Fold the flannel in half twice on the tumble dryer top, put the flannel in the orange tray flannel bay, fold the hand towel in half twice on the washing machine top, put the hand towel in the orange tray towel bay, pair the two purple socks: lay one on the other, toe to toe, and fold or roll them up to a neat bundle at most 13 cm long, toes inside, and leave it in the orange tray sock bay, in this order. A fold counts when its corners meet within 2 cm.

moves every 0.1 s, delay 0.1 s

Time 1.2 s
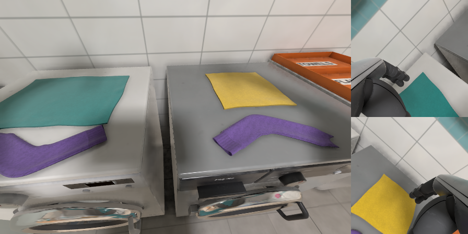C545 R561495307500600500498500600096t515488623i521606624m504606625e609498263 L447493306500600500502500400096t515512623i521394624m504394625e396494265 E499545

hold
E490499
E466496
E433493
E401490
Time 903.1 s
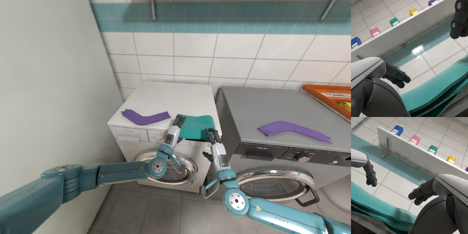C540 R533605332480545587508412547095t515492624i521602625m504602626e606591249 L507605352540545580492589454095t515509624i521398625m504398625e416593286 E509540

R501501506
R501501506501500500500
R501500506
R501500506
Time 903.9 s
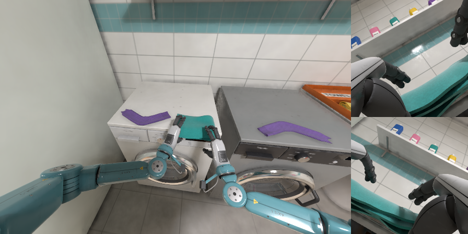C540 R534606337480544588508412546095t515492624i521602625m504602626e605591250 L507605352540546580492588454095t515509624i521398625m504398625e415593286 E509540

R501501506
R501501506 L500499499
R501500505
R501500505 L499499499
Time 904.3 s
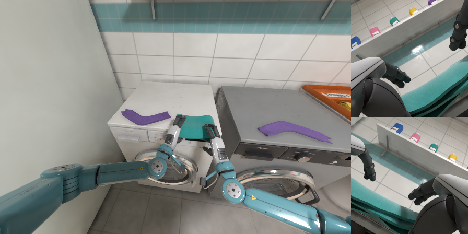C540 R535606339480544588508412546095t515492624i521602625m504602626e604590251 L507605352540546580492588454095t515509624i521398625m504398625e415593285 E509540

R501500506
R501500506
R501499506 L500500500
R501499506 L500499499
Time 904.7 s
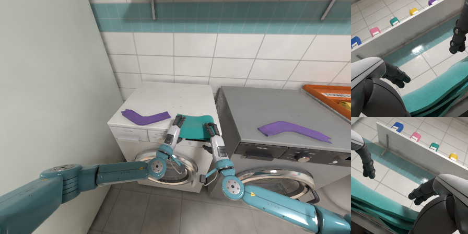C540 R535606342480544588508412546095t515492624i521602625m504602626e604590252 L506604352540546580492588454095t515509624i521398625m504398625e415593285 E509540

R501499506
R501500505 L500499499
R501500505 Le500497503
R501500506 L500499499
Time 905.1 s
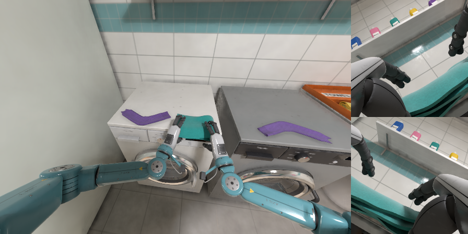C540 R535606344480544588508412546095t515492624i521602625m504602626e603590253 L507604351540546580492588454095t515509624i521398625m504398625e415592286 E509540

R501500506e500496505
R501500506 L500499499
R501500506 L499499499
R501501505 L499499499
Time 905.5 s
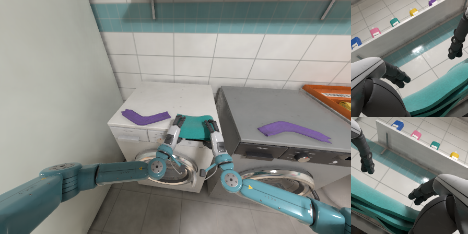C540 R536606347480544588508412546095t515492624i521602625m504602626e603589255 L506604351540546580492588454095t515509624i521398625m504398625e415592286 E509540

R501500504 L500499499
hold
R500500501 L500500499
hold
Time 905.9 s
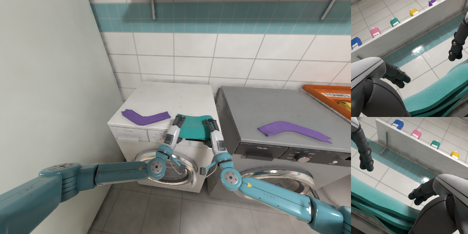C540 R536606348480544588508412546095t515492624i521602625m504602626e602589255 L506603351540546580492588454095t515509624i521398625m504398625e414592286 E509540

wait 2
R500499499 L500500499t500494500i500506500m500506500
R500497497 L500500497t500489500i500512500m500511500
R500496496 L499500496t500488500i500512500m500512500
R499497496 L499500496t500489500i500510500m500511500
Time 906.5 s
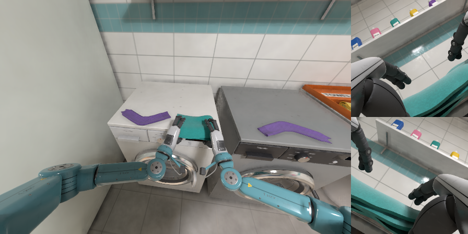C540 R536605347480544588508412546095t515492624i521602625m504602626e603589255 L506603350540546580492588454079t515501625i521407626m504405625e414592285 E509540

R499497497 L499500496t500496500i500502500m500502500
R499497497 L500500496t500484500i500510500m500506500
R500498498 Lt500498500i500501500m500501500
L500500499t500488500i500507500m500505500
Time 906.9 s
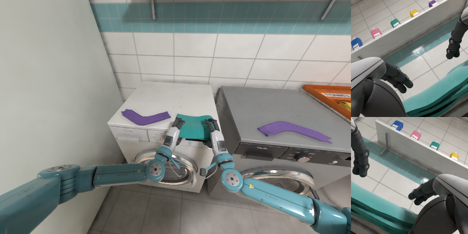C540 R536604346480544588508412546095t515492624i521602625m504602626e603589255 L506603348540546580492588454059t515489625i521416626m504413625e414593285 E509540

Lt500505500i500497500m500501500
hold
Lm500499500
Rt500505500i500495500m500496500 Lt500494500i500506500m500505500
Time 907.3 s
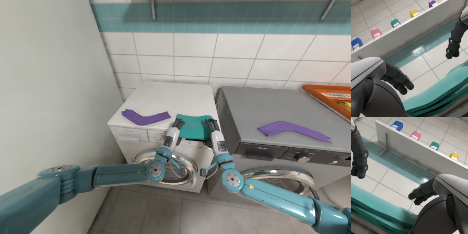C540 R536604346480544588508412546095t515492624i521602625m504602626e604589255 L506603348540546580492588454060t515490625i521415626m504415625e413593285 E509540

R500500499t500511500i500489500m500490500 Lt500489500i500511500m500511500
R499500498t500512500i500489500m500489500 Li500511500m500512500
R499499497t500511500i500490500m500489500 L500500499t500498499i500501499m500501499
R499499496t500512500i500489500m500488500 L499500498t501487497i500508498m500504499
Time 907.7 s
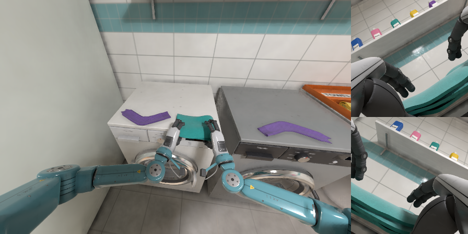C540 R536604345480544588508412546074t515503624i521591626m504592626e604589254 L506603348540546580492588454041t515481625i521425626m504425625e413593285 E509540

R499499496t500513500i500489500m500488500 L499500498t500498500i500503500m500503500
R499499496i500490500m500489500 L499500498t500498500
R499499496i500497499m500498499 Lt500498500i500501500m500501500
R500499497t500499500i500498500m500498500 L499499499t501485497i500510498m500504499
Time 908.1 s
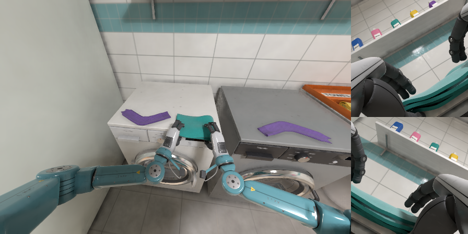C540 R535603344480544588508412546048t515516625i521578626m504579626e604589253 L505603347540546580492588454035t515478624i521428625m504428625e413593284 E509540

R500499498t500499500i500499500m500499500 Lt500501500i501500500m500501500
Rt501511498i499491499m500494499 L500500499i500498501
R499500499t500501500i500498500m500498500
Rt500505500i500496500m500498500
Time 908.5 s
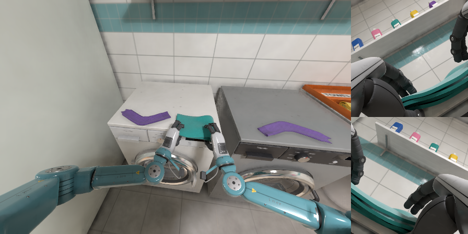C540 R535603343481544588508412546040t515520624i521574625m504576625e604589253 L505603347540546580492588454031t516476624i521430625m504429625e413593284 E509540

Rt500496501i500503501m500501501
R500500500t500498500i500502500
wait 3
R500499500t500504500i500497500m500496500 L500499500t500497500i500504499m500503500
R500497501t500505500i500495500m500494500 L500498500t500496500i500506500m500504500
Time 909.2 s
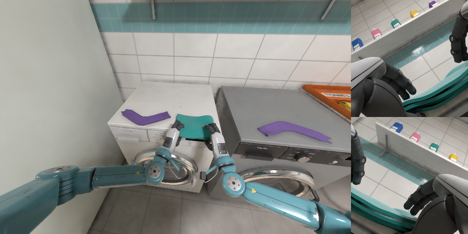C540 R535603343480544588508412546043t515517624i521576625m504576626e604589253 L505603347540546580492588454034t515478624i521429626m504429625e413593284 E509540

R500496502499500500500t500505500 L500498500m500505500
R500497502t500504500i500495500m500494500 L501498499t500496500i500504500m500505500
Rt500504500i500495500m500494500 Li500505500m500505500
Rt500504500i500495500m500494500 Lt500497500i500505500m500505500
